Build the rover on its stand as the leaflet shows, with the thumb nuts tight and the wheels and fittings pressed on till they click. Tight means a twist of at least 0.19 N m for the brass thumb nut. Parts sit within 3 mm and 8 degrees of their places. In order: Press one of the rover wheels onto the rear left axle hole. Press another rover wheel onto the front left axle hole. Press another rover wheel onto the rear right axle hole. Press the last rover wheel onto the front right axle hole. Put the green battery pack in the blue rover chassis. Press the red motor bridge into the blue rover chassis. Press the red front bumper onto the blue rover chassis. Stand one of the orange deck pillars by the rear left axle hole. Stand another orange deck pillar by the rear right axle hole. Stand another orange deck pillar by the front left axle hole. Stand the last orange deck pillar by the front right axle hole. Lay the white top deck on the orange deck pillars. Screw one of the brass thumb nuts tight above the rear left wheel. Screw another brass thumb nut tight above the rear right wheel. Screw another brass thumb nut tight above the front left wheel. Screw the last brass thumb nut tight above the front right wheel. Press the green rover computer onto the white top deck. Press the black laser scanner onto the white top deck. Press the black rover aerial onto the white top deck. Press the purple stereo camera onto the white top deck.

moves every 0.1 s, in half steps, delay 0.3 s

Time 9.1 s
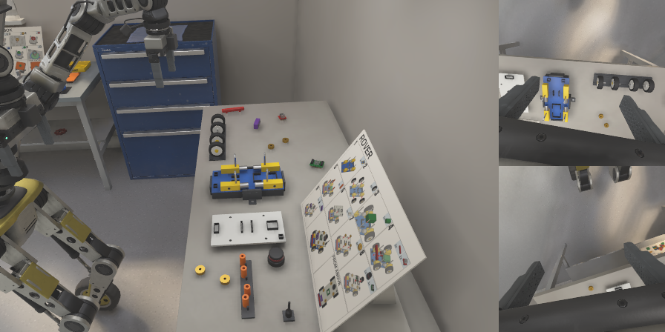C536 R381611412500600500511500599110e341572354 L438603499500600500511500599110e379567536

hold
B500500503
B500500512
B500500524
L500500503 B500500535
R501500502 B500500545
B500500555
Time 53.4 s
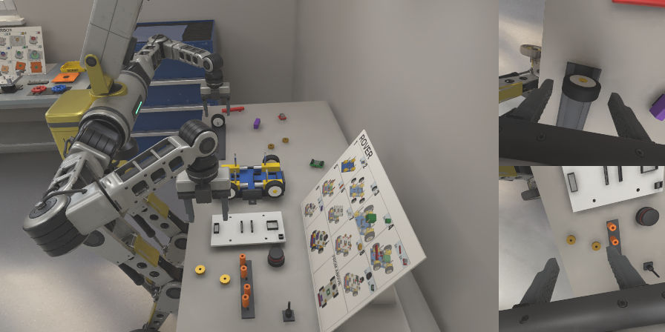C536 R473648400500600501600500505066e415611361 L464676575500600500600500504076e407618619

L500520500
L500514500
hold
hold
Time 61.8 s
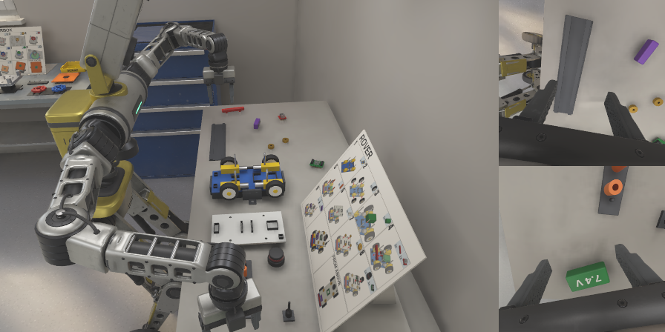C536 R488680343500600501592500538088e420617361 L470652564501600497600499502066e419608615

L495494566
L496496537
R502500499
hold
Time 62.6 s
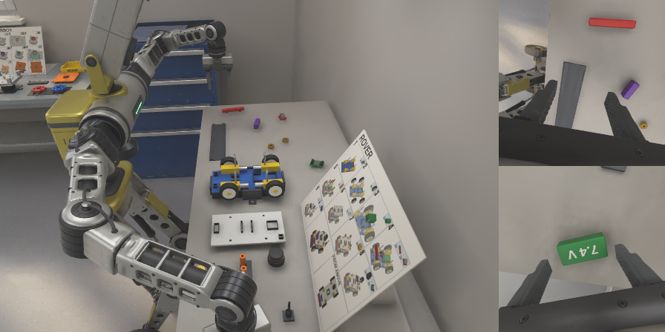C536 R491680334500600501590499543088e426616363 L468650584500600498600500502066e407615618

hold
R500510503
R501518504498498501500
R501520504
R501518502
R500518500
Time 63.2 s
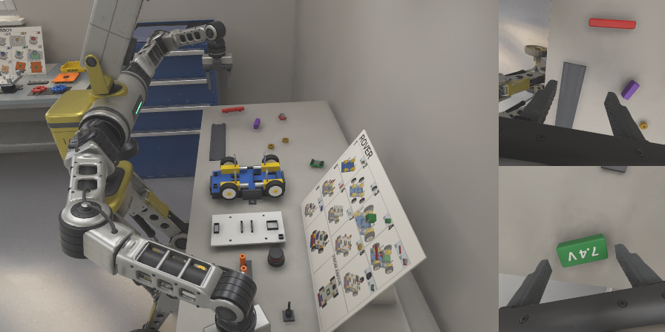C536 R491682335500600500590500543088e426616363 L468649584500600498600500502066e407615618

R500516500
R501510502
hold
R500500500
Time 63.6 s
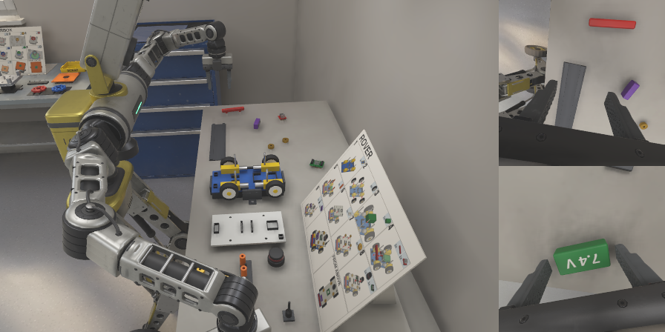C536 R491686335500600500590500544088e426617363 L468649584500600498600500502066e407615618

R500500500500500500460
R500500500500500500460
R500500500500500500460
R500500500500500500490
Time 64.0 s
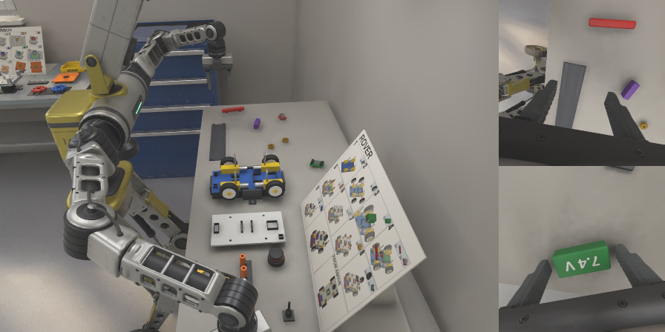C536 R491687335500600500590500544077e427617363 L468649584500600498600500502066e407615618

R500500500500500500490
R500500500500500500490
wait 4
R500468500
R501438504
R503434536500504500500
R510446569500506500500
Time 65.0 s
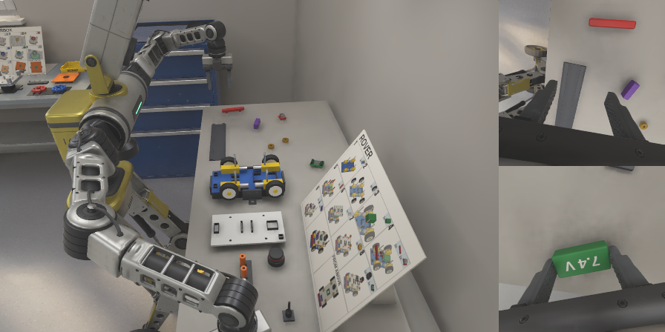C536 R491684335500600500590500544070e426617363 L468649583500600498600500502066e407615618

R513464590500508500500
R512480601501510502500
R513484605503508500500
R514484607502508499500
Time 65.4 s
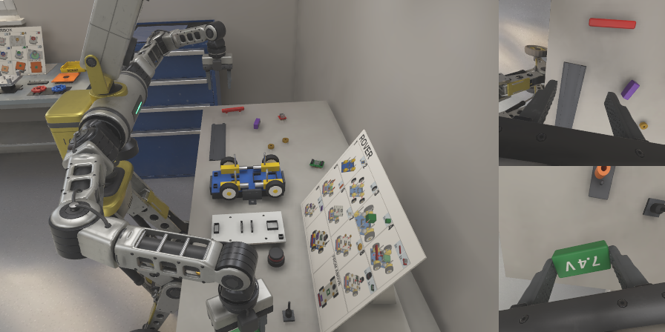C536 R493672348500600499592500540070e422615362 L468649584500600498600500502066e407615618

R514484607500510500500
R513486605501510502500
R513486605503508500500
R513486605502508499500
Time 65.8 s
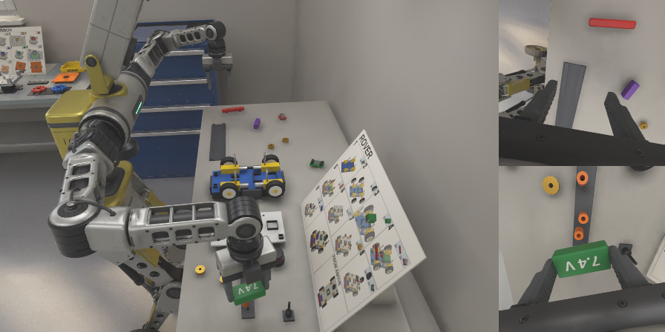C536 R496669372500600499594500533070e424613363 L468649584500600498600500502066e407615618

R513484605500508500500
R513484605501510502500e547470526
R515484604502510499500
R515484604502508499500
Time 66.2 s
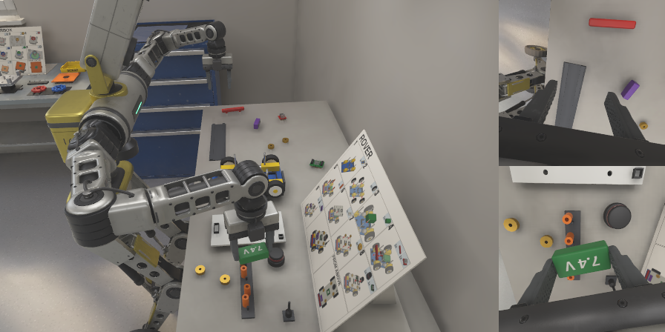C536 R499666395500600499596500527070e433610366 L468649583500600498600500502066e407615618

R513486605500508500500
R515484604500510500500
R512484604501510502500
R513484602502508499500e553472560
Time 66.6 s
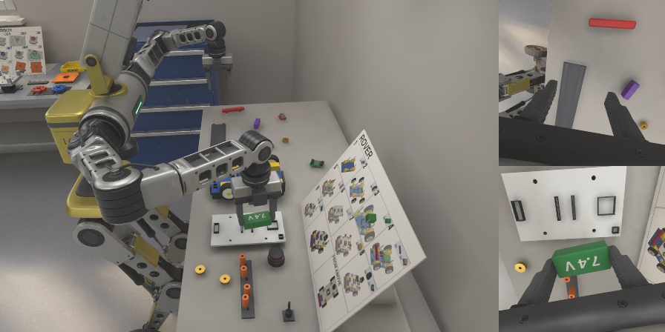C536 R502662419500600499598500520070e445604375 L468649583500600498600500502066e407615618

R515484604502508499500
R513484605502508499500
R513486605500508500500
R515490604500510500500
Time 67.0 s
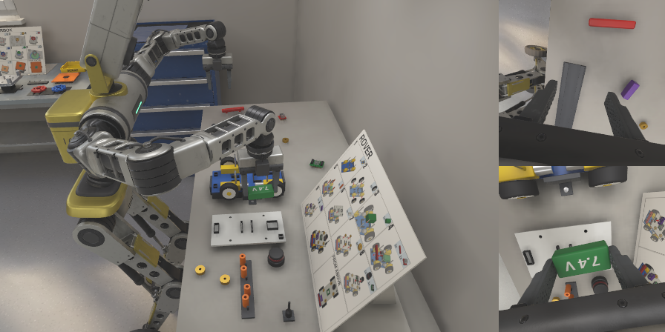C536 R505659442500600500599500513070e457598388 L468649584500600498600500502066e407615618

R513500602502510499500e538488585
R513512598502508499500
R509542575
R505572545500504500500
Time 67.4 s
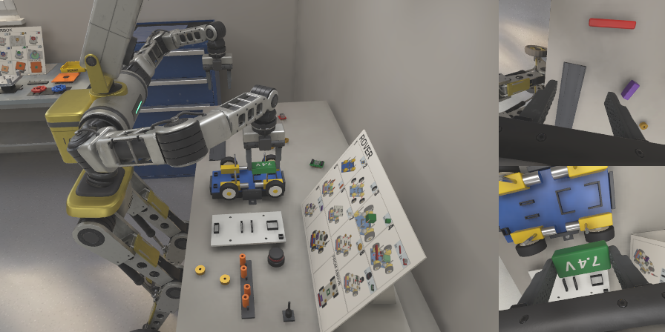C536 R507657466500600500600500506070e467596406 L468650584500600498600500502066e407615618

R502574519
R501558507
R500532500
hold
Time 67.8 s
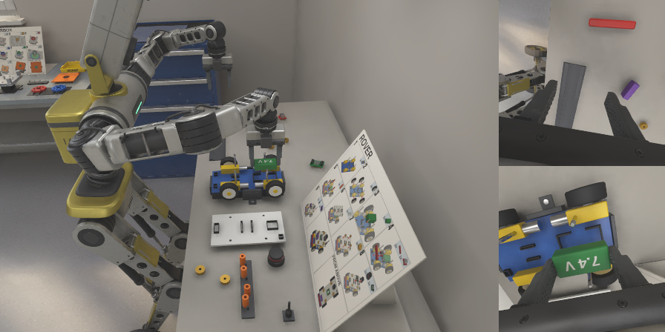C536 R509668477499600500600501502070e472599416 L468649584500600498600500502066e407615618

hold
R500498500
hold
hold
hold
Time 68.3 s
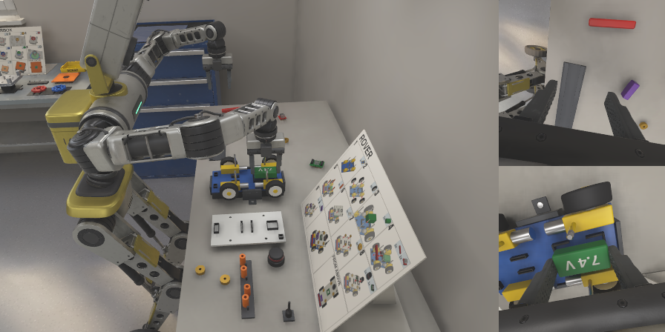C536 R509674477500600500600500502070e473603417 L468649584500600498600500502066e407615618

hold
R497500503512498506500
R495500504524494511500
R497504500520496509500
R502506499509500505500
R502506499
R505504496501500502500
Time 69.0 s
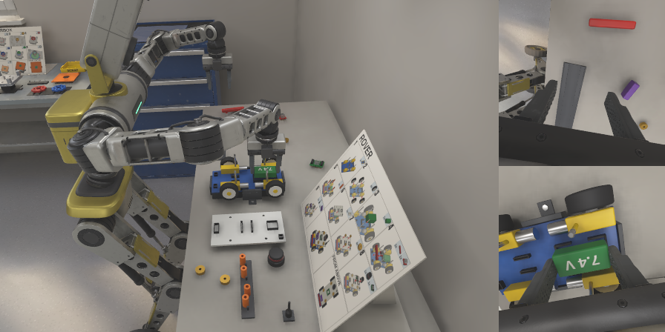C536 R508674478495599511600505505070e472607412 L468649583500600498600500502066e407615618

R505502496500500500500
R503502497496500498500
R502506499489500493500
R500510500485500491500
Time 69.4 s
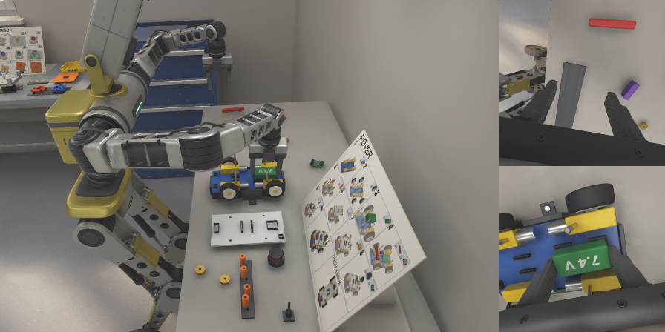C536 R509675477492599514600507505070e472608412 L468649584500600498600500502066e407615618

R498512501482500491500
R498510501485500491500
hold
hold
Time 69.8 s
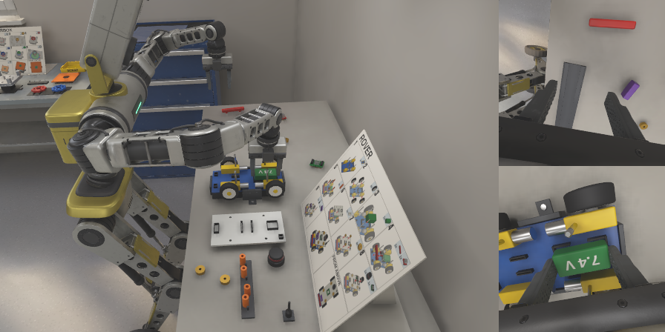C536 R509677477497600505600503505070e473606415 L468650584500600498600500502066e407615618

hold
R500502500500500500510
R500502500500500500509
hold
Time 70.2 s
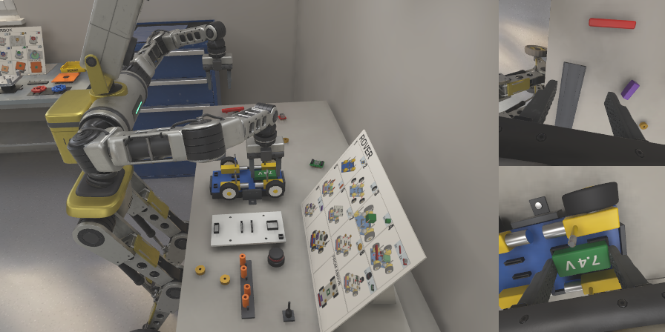C536 R509678477500600501600500505070e473605417 L468650584500600498600500502066e407615618

hold
R498482501 L500516500
R498454501498500501500 L500546500
R493432488 L500574500
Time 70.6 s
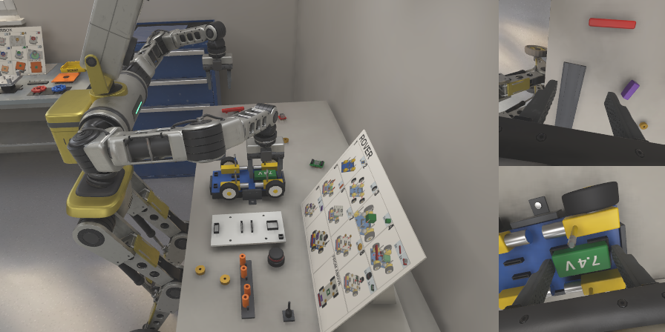C536 R509678477500600500600500505079e473606417 L468649584500600498600500502066e407615618

R483424463e477456462 L500594500
R472434437e465456438 L502602499499498498500
R463454419e459474420 L504602499499496498500
R458470410e452488413 L525578503500480500500
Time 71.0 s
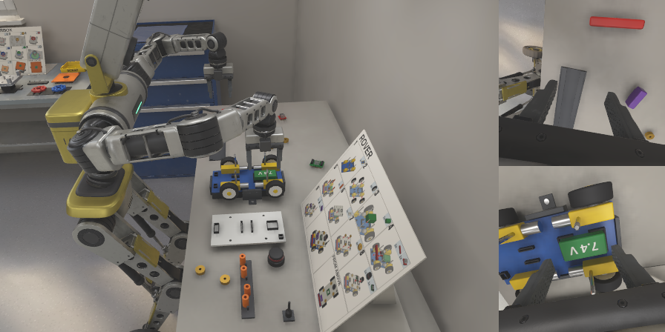C536 R507665474500600500600500505079e470599413 L468665584500600498600500502066e405618619

R456478407 L558538505502454499500
R456482404 L580506507502436499500e568472486
R456482404 L586492508500430500500
R456484404 L586486508500430500500
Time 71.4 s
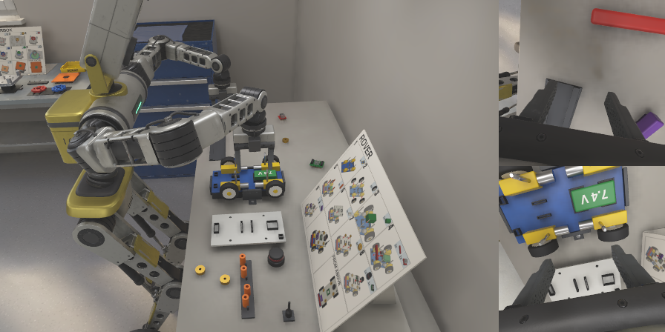C536 R498657455500600500600500505079e460595394 L474681584501600498598500520066e410618618

R456484404 L585488506501432502500
R456482404 L585488506503432500468
R456482404 L585490506502430499500e568482463
R456484404 L583494507500430500500
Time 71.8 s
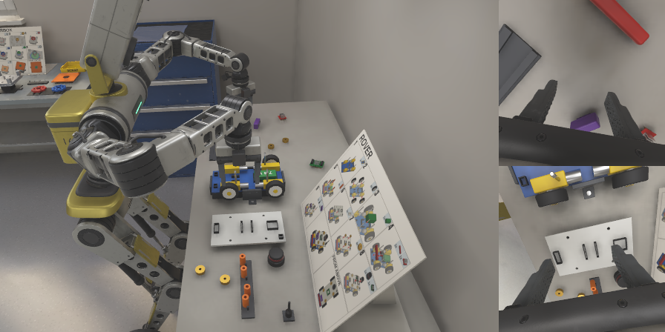C536 R488652434500600500600500505079e444598376 L494679586500600498574501568066e427613613

R456484404 L586498508500432500500
R461484413 L583504507500432500500
R468486428 L583506507502432499500
R478492451 L576506508502438499500
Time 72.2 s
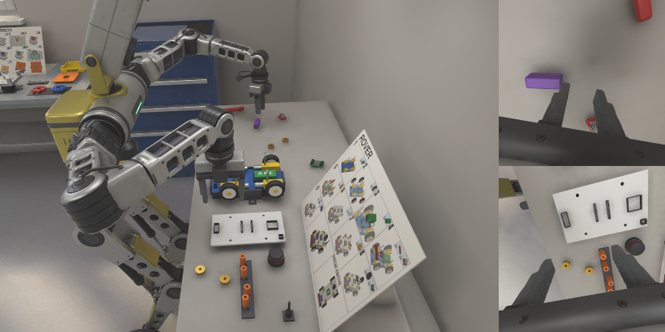C536 R478648413500600500600500505079e426607364 L513678587500600499529501596034e443611603

R490498478 L563506505500448500500
L542504504500466500500
L518504503500486500500
hold
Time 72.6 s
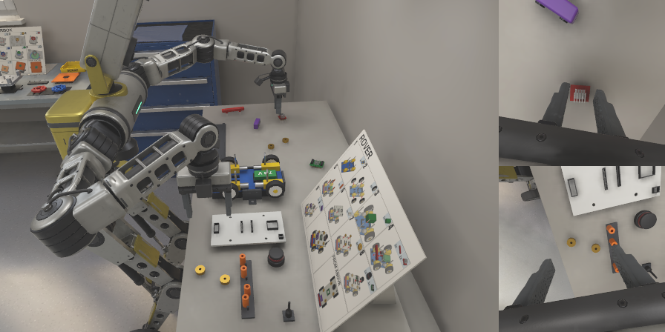C536 R473647402500600500600500505079e418613361 L529679589500600499482501598034e458614590

hold
R502500499
hold
hold
hold
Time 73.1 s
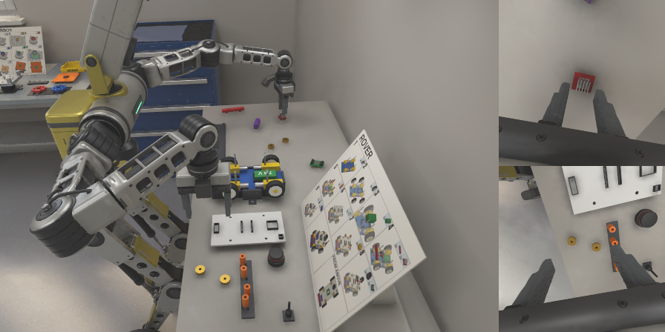C536 R473647402500600500600500505079e418612361 L531679589500600499475501597034e460616587

hold
L497510500503500500500
L496520501e497500503
L497524503e500502500
L500520500
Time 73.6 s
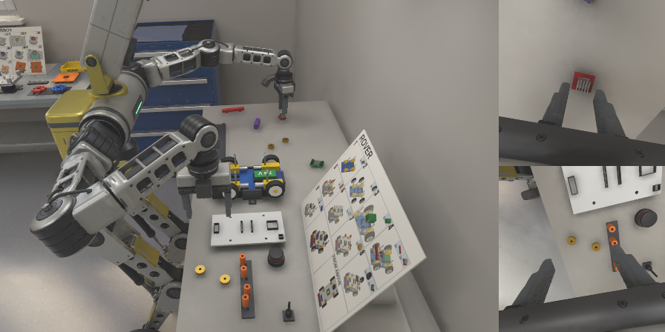C536 R473646402499600500600501505079e418612361 L531680589500600500476500597034e460616587

L500520500
L500518500
hold
L500502500
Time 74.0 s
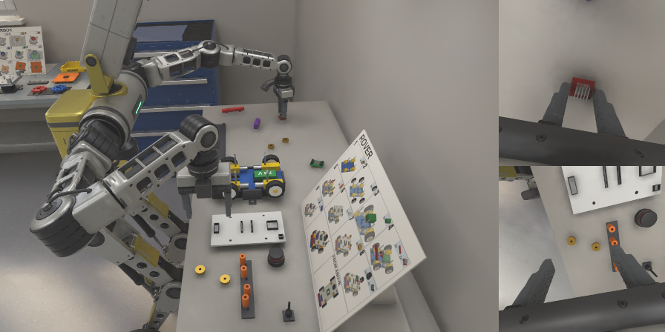C536 R473647402500600500600501505079e418612361 L531685589500600501476499597034e460617587

L500500500500498500466
hold
L500500500500500500500
hold
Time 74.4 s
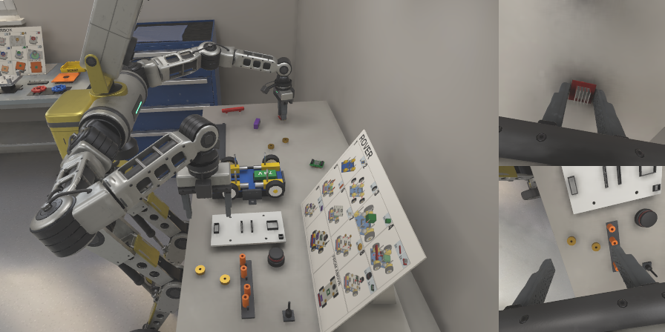C536 R473646402500600500600501505079e418612361 L531686589500600501475499597029e460618587

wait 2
L497472493
L491446479499502498500
L478448448499504498500
L466466417498504501500
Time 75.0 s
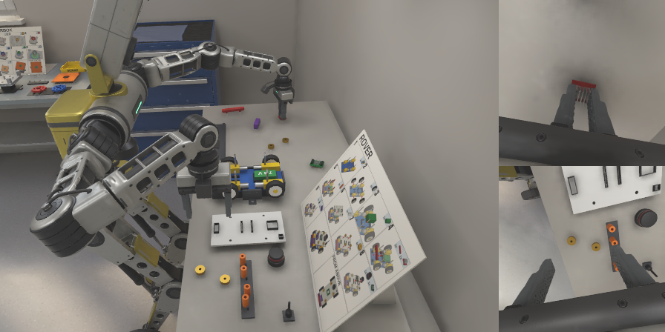C536 R473647402499600500600501505079e418612361 L531686589500600501475499597017e459616587

L462474405500504503500e485468510
L460476403498506501500e491466502
L458478403498506501500
L458478403498504501500
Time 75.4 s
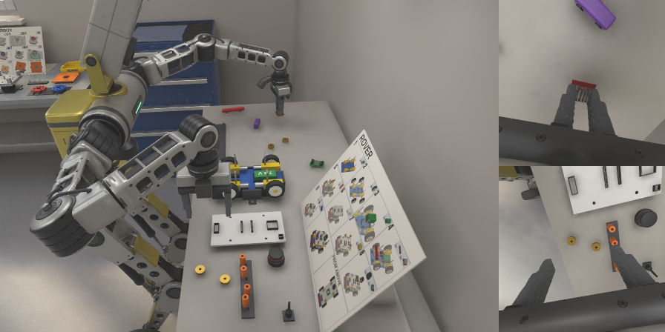C536 R473646402499600500600501505079e418612361 L525676575501600500478500597017e455609591

L460478403500504500500
L462478402500506500500e511476476
L459478402498506501500e514474470
L460478403498506501500e516476466
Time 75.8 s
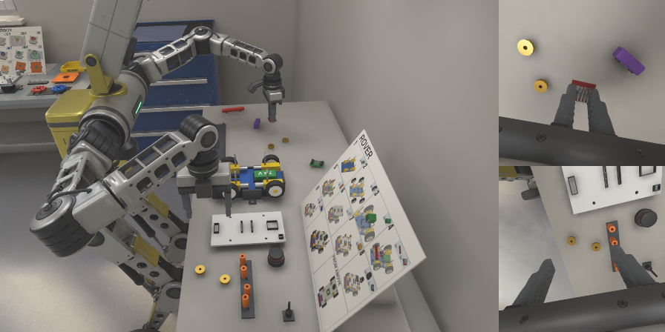C536 R473646402499600500600501505079e418612361 L516671554501600500481500598017e455603590

L460478403500506500500
L460476403500506500500
L459478405
L460478403498504501500e519478444
